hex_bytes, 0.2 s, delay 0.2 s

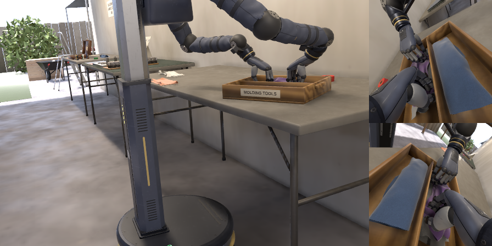R 436 256 1436, -2 100 -1, -62 -1 79, 11, tips 15 34 124, 21 60 125, 4 60 125, -12 59 121, -27 61 109. L 316 258 1529, -1 100 -3, -88 1 47, 12, tips 15 -34 124, 21 -60 125, 4 -61 125, -13 -58 121, -27 -60 109. Base. Camera 1086, -2 25 97, 100 8 0

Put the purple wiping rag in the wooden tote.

7FB7D1803800800800AB17FD7D37F780181180080C8427FA8008287FF7FF8308007FA829805800800800AD97FF8357FF7FF7D68018067CC8008007D77F98007C1800800800800
